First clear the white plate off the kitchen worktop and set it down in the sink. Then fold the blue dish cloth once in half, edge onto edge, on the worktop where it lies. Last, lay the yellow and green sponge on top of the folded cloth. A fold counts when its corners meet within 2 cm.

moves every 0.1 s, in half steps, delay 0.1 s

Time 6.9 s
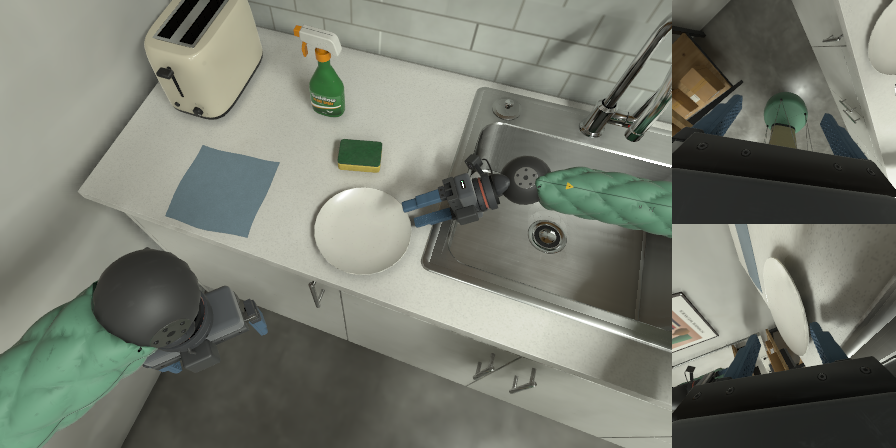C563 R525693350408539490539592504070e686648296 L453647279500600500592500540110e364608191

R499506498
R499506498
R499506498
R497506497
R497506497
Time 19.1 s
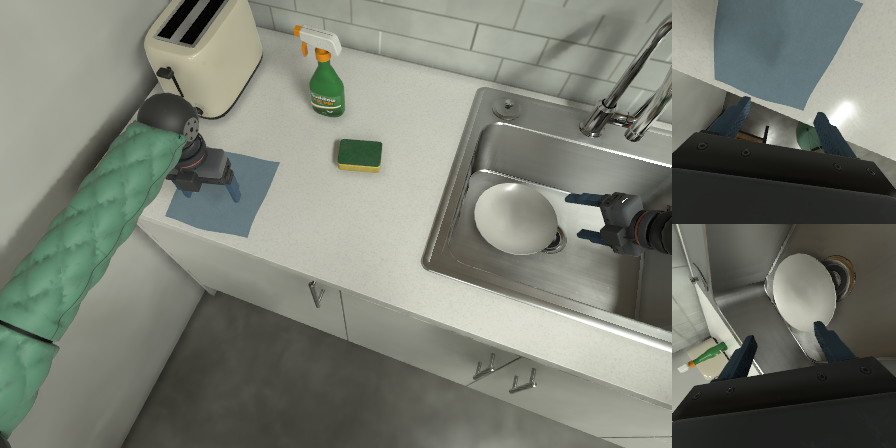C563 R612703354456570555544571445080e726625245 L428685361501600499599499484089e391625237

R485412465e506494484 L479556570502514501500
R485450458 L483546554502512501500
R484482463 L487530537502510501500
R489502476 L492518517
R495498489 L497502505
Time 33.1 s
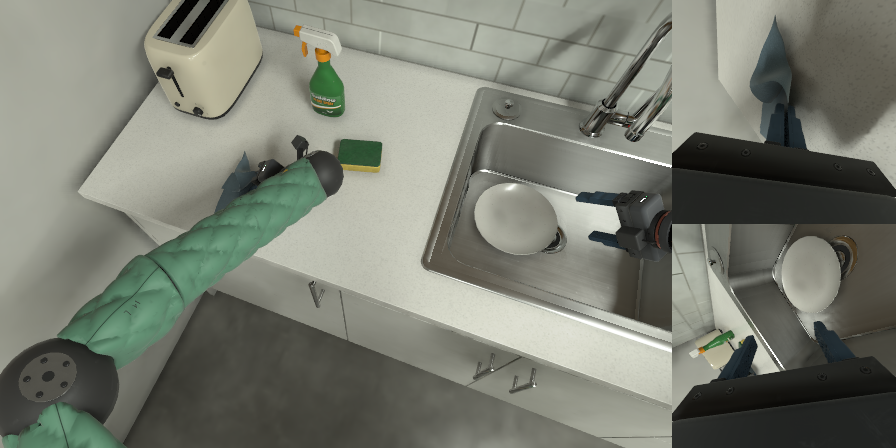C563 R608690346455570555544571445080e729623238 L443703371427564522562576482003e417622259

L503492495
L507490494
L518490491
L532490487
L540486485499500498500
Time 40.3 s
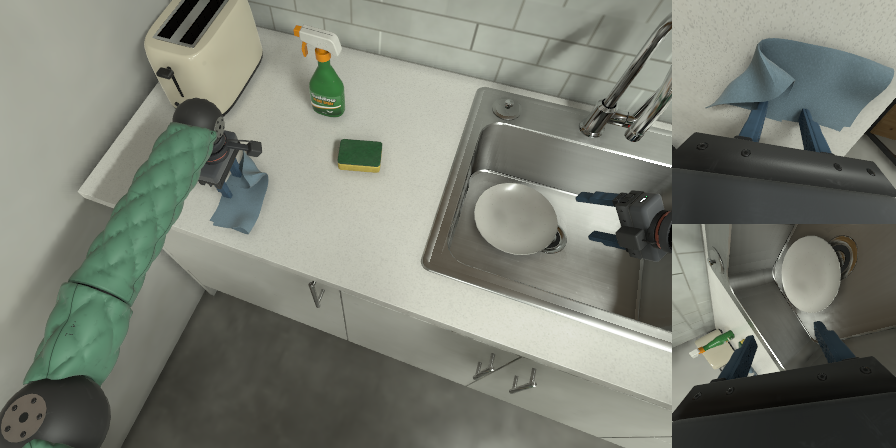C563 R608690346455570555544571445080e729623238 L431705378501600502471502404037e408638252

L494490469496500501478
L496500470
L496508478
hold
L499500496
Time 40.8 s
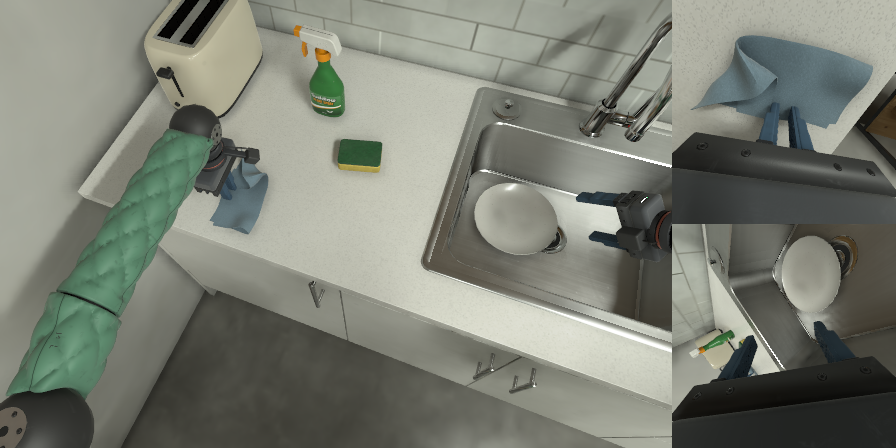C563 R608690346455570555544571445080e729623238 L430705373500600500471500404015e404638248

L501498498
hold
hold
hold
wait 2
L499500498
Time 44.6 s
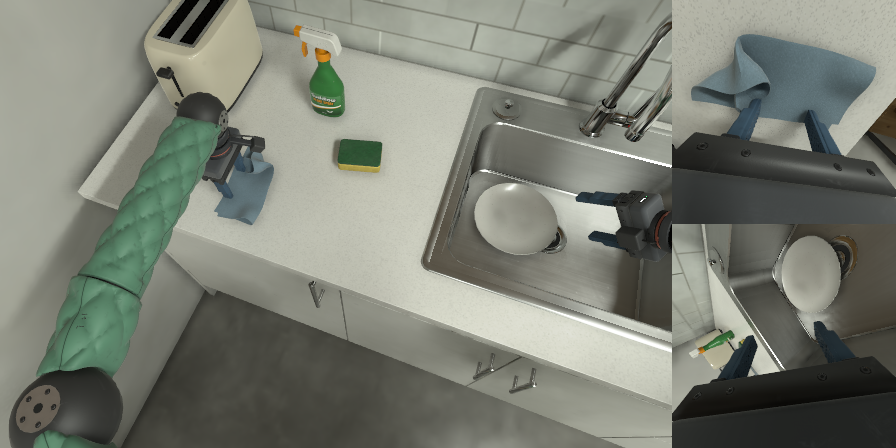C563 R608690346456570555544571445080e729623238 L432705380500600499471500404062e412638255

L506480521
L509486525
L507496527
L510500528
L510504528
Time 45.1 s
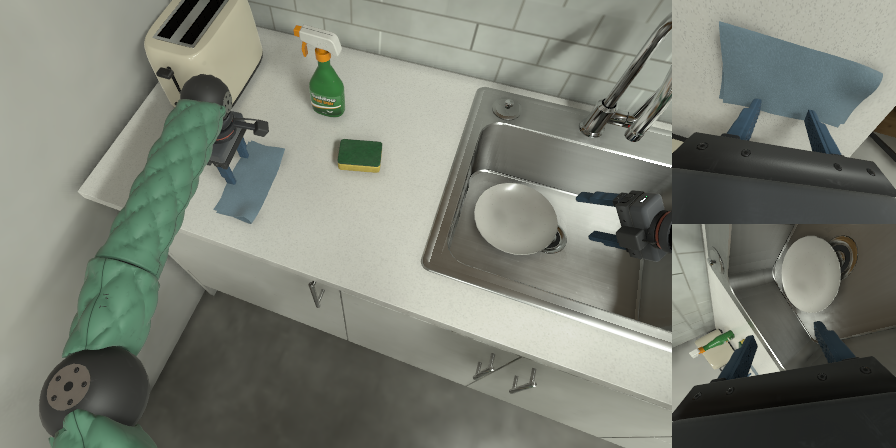C563 R608690346455570555544571445080e729623238 L434701387500600499471499404062e421637261

L510506528
L509506527
L508504521
L504502509
hold
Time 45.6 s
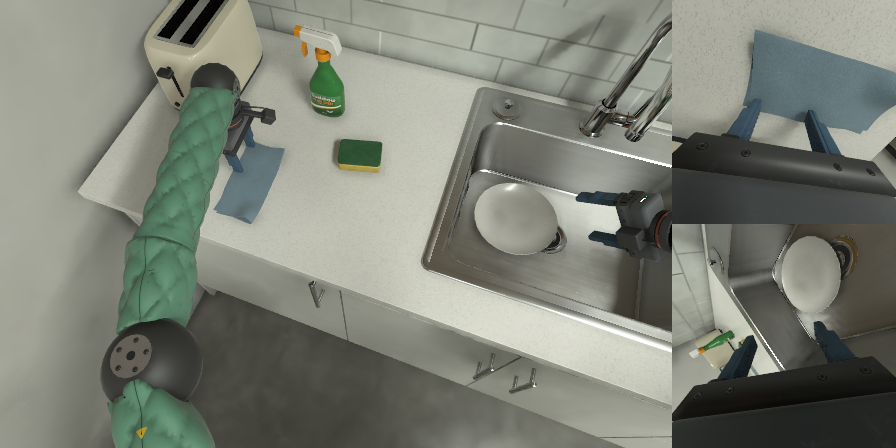C563 R608690346455570555544571445080e729623238 L436704396500600499471499404062e436637268

R497496497 L498496492
hold
L500492494
L504474493
L513456493
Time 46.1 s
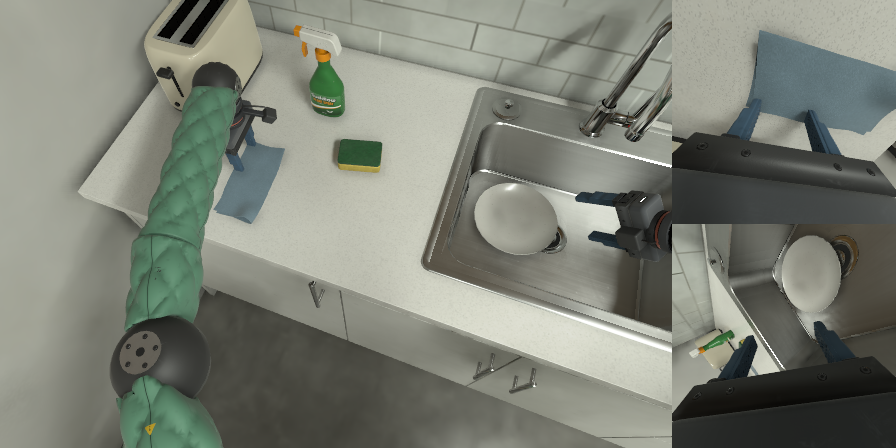C563 R608690346456570555544571445080e729623238 L437704396500600499471499404062e438637269

L533448491500496500500
L560448490500494500510e530476513
L580454491500494500500
R501496498 L592462494502494499518
L600472494500494500500
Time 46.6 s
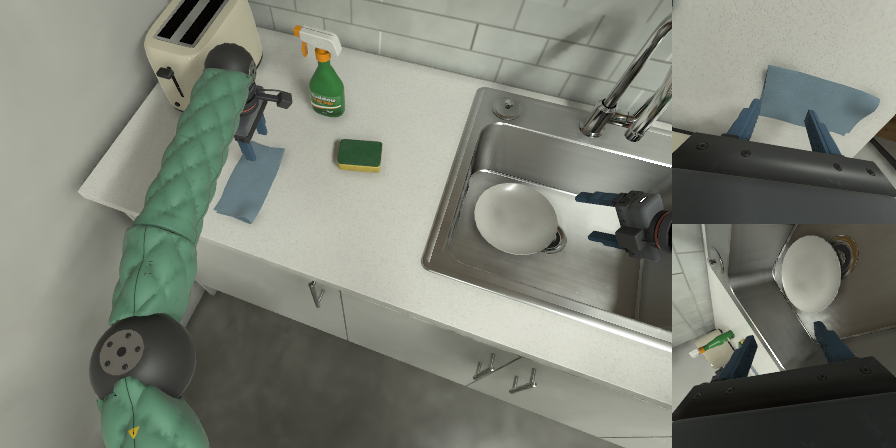C563 R608690346455570555544571445080e729623238 L448692396500600500474500403067e435631269

L597476493500492500508
L600480494500492500500
R497496497 L597484493500492500500e566500524
L597490493500494500500e571498525
L597496493502494499500e568500523
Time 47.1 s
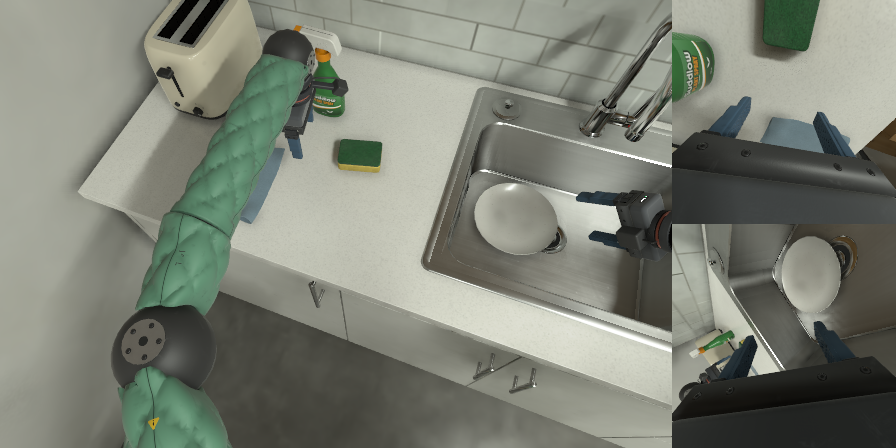C563 R608690346455570555544571445080e729623238 L475687395499600500481500402088e442629271

R499498496 L597504493501494498500
L585508494499492498500
L569510494500494500500
L546510494500496500500
L524504496
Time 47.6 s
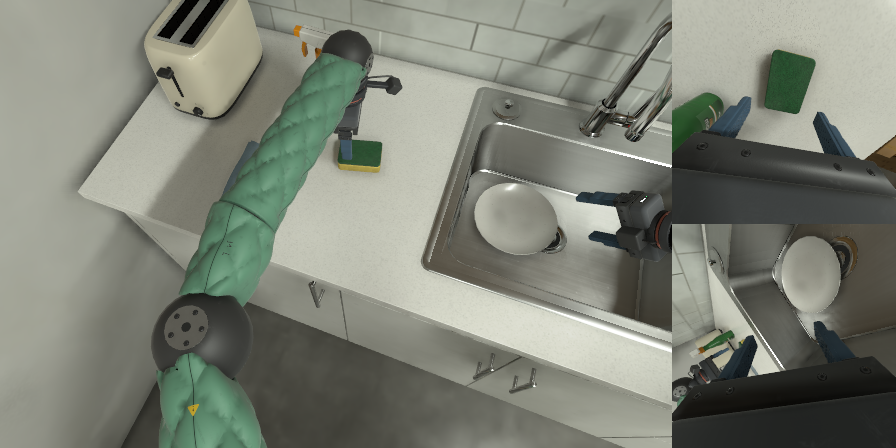C563 R608690346455570555543571445080e729623238 L498689395499600500486500401088e453630275

hold
hold
hold
L500518494
L504540491
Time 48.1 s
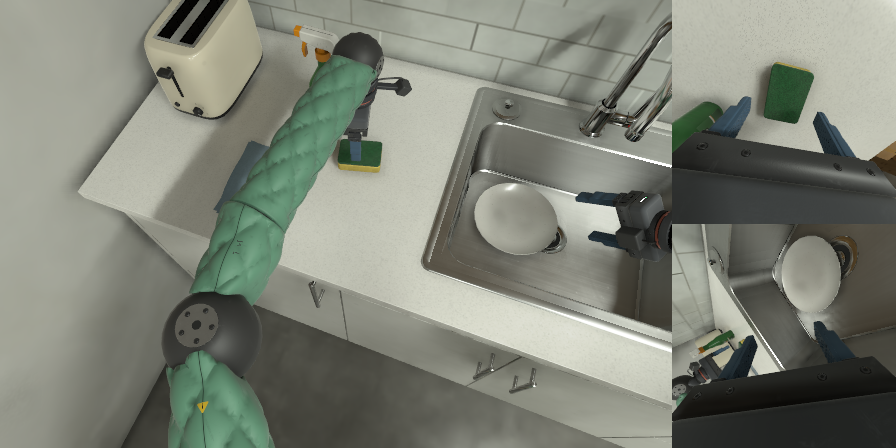C563 R608690346455570555544571445080e729623238 L501690395500600500487500401088e455631275

L504552491
L502548493
L501540496e536524505
L501532496
L499514496
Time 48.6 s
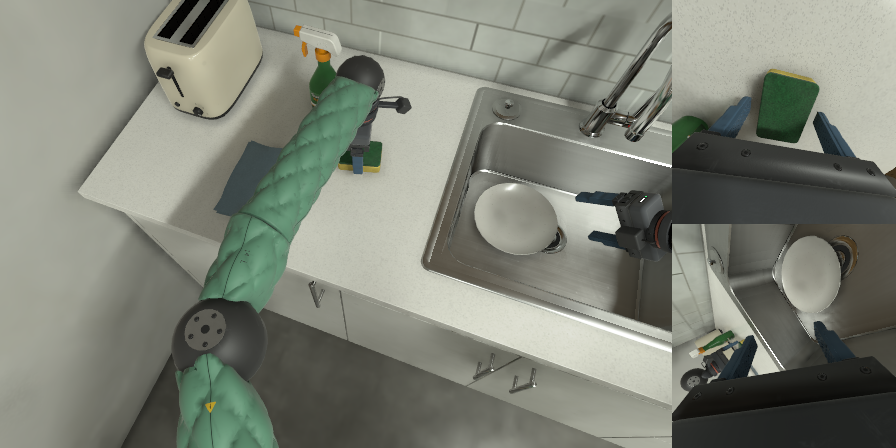C563 R608690346455570555544571445080e729623238 L502702394500600500487500401088e455638275

L498504494
L499496496
L499496496502500499460
L499496496502500499460
L499496496500500500460
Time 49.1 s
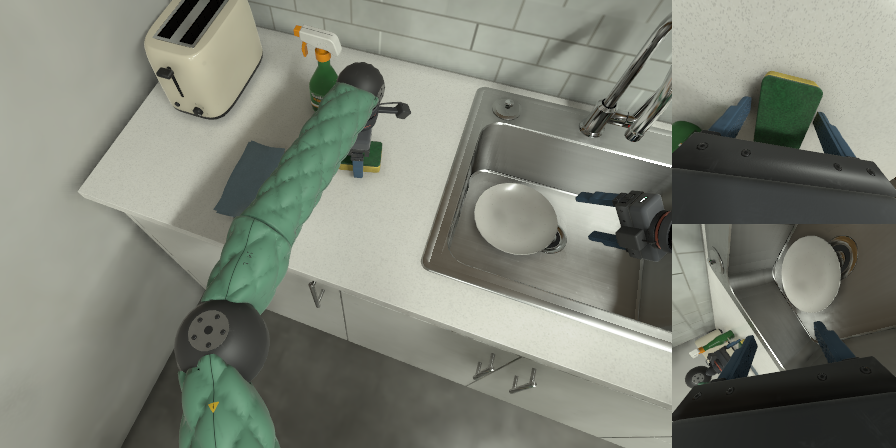C563 R608690346455570555544571445080e729623238 L502705394500600500487500401088e455639275

L499496496500500500467
hold
L499496496
hold
L499496496500500500497
hold
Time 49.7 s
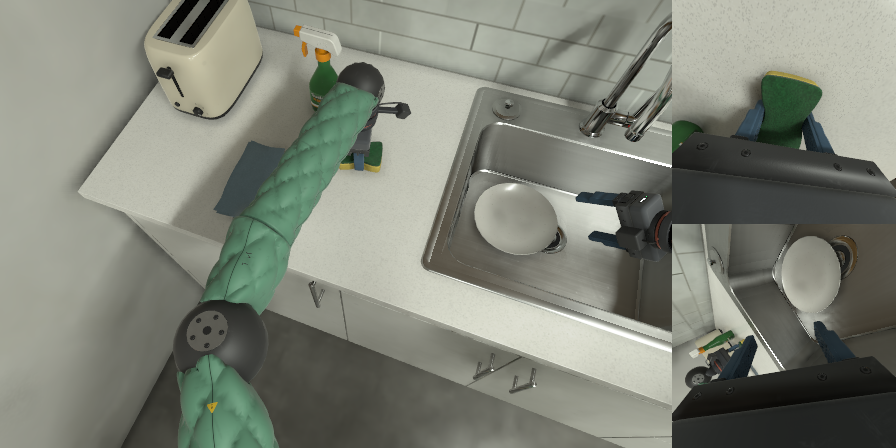C563 R608690346455570555544571445080e729623238 L502705394500600501487500401049e455639275

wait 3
L499474496
L497450495500498500500
L486434493500490500500
L471436491500480500500
L441446487500464500500e482478496
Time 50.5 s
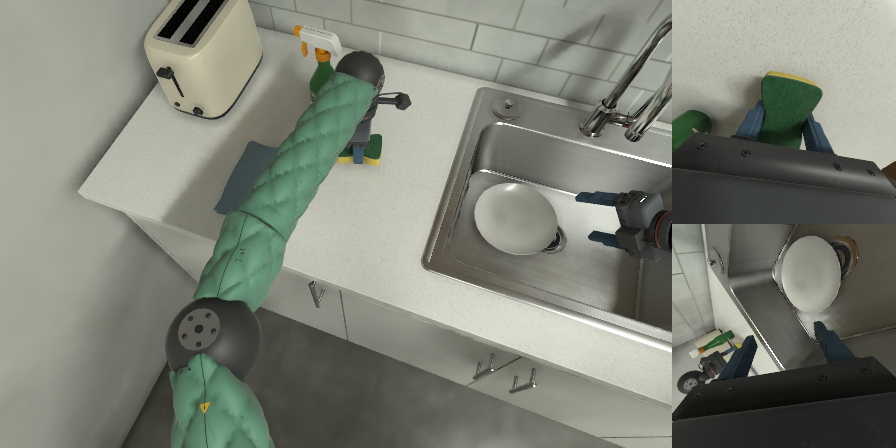C563 R608690346455570555544571445080e729623238 L501697394500600500490500400049e453635275

L417458483499448498500e464480491
L402470480499438498500
L401478478500438500500
R499496498 L401482478500438500500
L401492478500438500500
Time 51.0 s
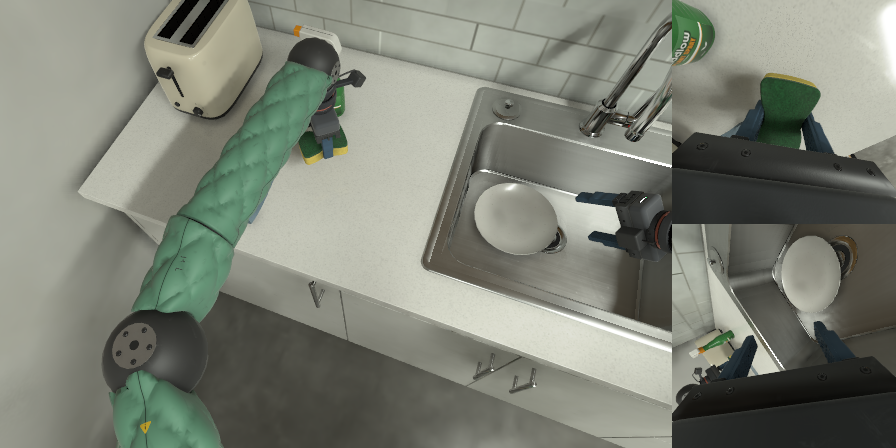C563 R608690346456570555544571445080e729623238 L480687390500600500536500407049e437630269

L399502479500438500500e464506483
L404510480500440500500e472508487
L404518480500440500500e473516484
L408528481500442500500e480524489
L419534482500450500500e488528493
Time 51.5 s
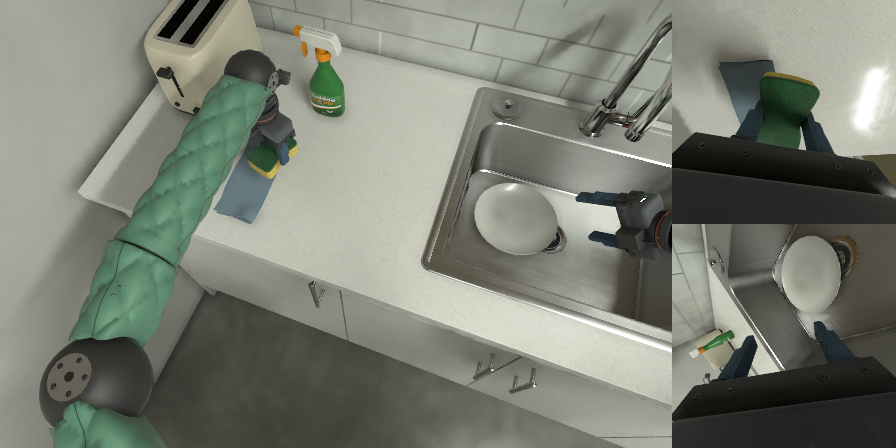C563 R608690346455570555544571445080e729623238 L454689385500600500581500441049e421631261

L441536487500462500500e499524498
L462536489500476500500
L486532493500488500500
L497532497
L499530496
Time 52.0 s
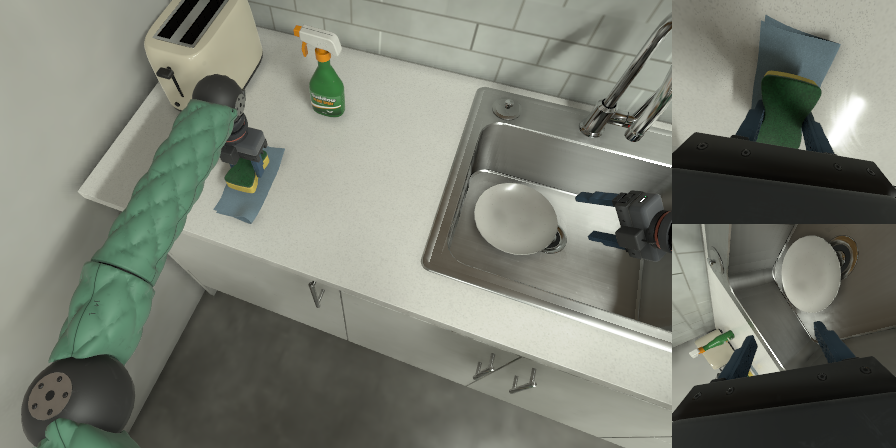C563 R608690346455570555544571445080e729623238 L441699383500600500595500469049e416636258

L499518496
hold
hold
hold
hold
hold
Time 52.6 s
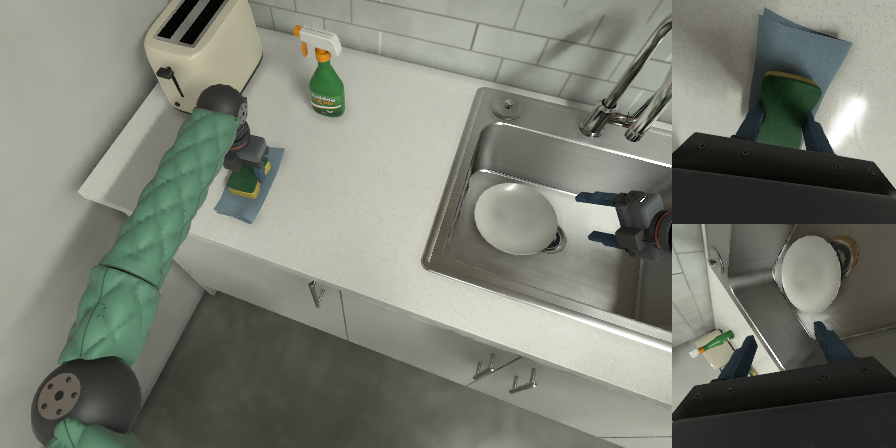C563 R608690346455570555544571445080e729623238 L440704383500600500595500469049e416639257

L501496498
hold
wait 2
L499496498500500500527
hold
hold
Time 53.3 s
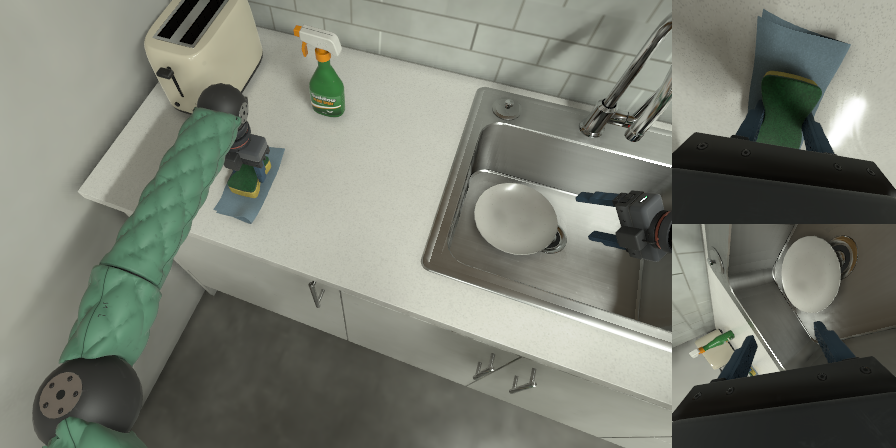C563 R608690346455570555544571445080e729623238 L441703383500600500595500469049e417639258

hold
hold
hold
L499484496
L499460496
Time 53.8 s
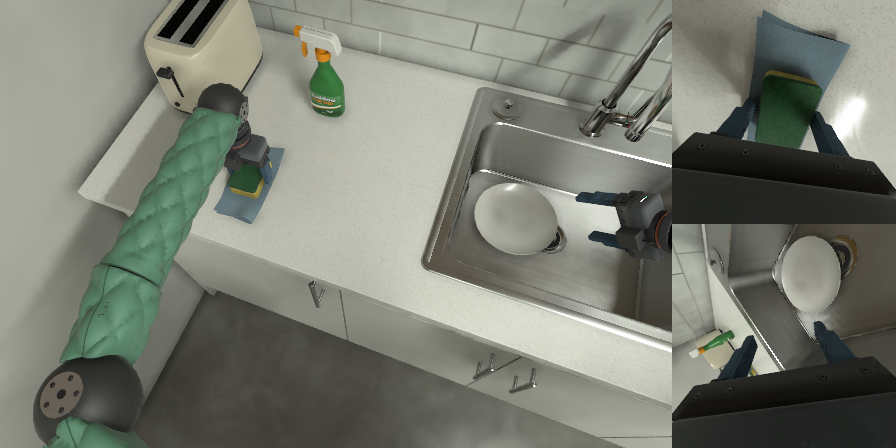C563 R608690346455570555544571445080e729623238 L441703383499600499595500469076e417639258

L498436492502500499504
L497420488e504464507
L493412481e499458504
L493400473e494458502
L492412471
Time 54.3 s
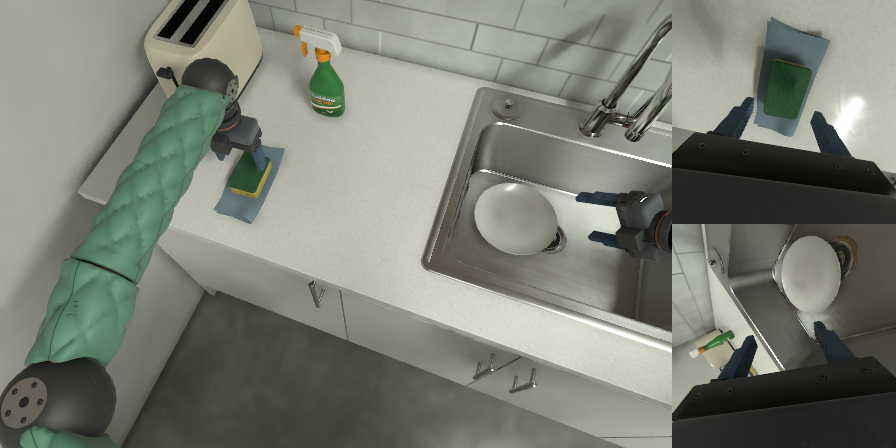C563 R608690346455570555544571445080e729623238 L440685380499600500595501469080e413630256

L492426477
L496458485
L498480492
hold
hold
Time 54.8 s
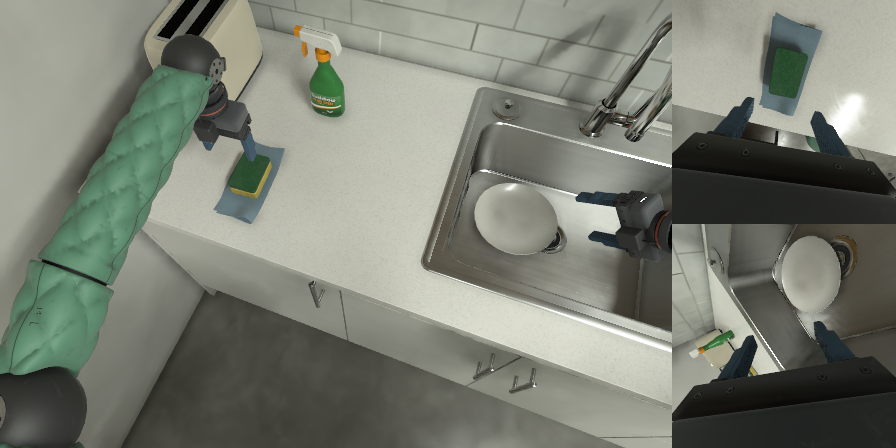C563 R608690346455570555544571445080e729622238 L439672377500600500595500469080e408624253

hold
hold
L497496495
hold
hold
L499498496
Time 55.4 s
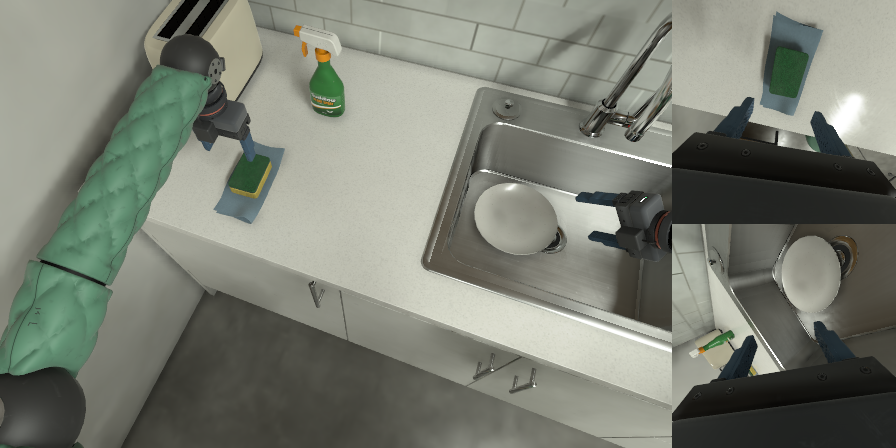C563 R608690346455570555544571445080e729622238 L439672376500600500595500469080e408624253

hold
hold
hold
hold
hold
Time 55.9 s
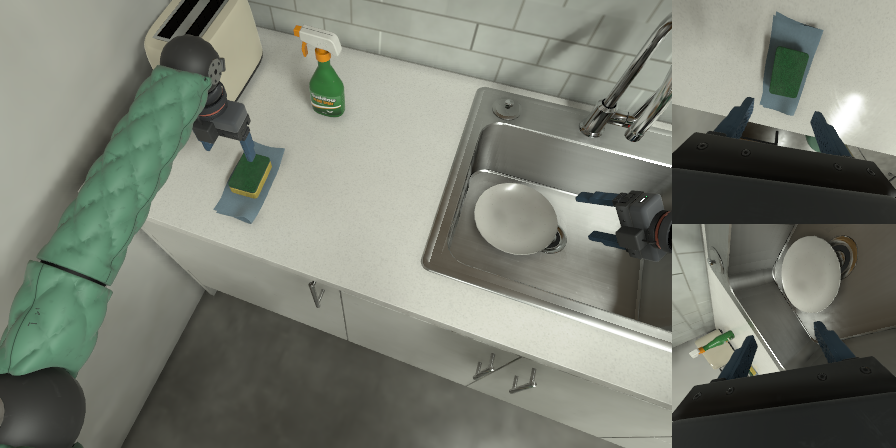C563 R608690346455570555544571445080e729622238 L439672376500600500595500469080e408624253

hold
hold
hold
hold
hold
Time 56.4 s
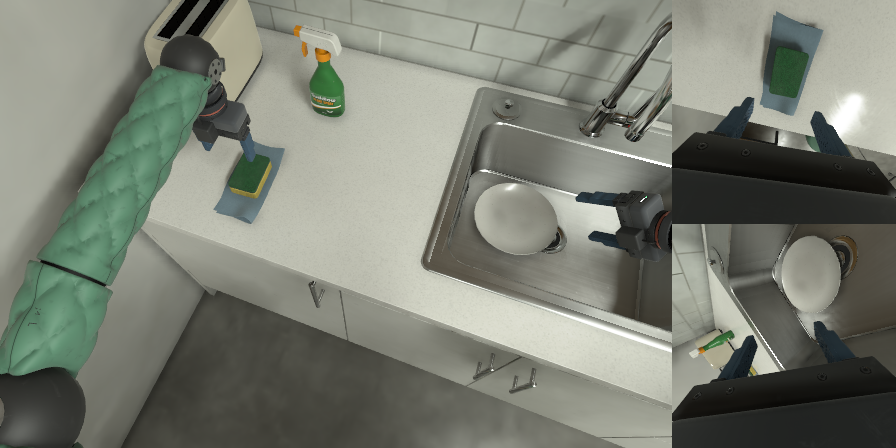C563 R608690346455570555544571445080e729622238 L439672376500600500595500469080e408624253

done
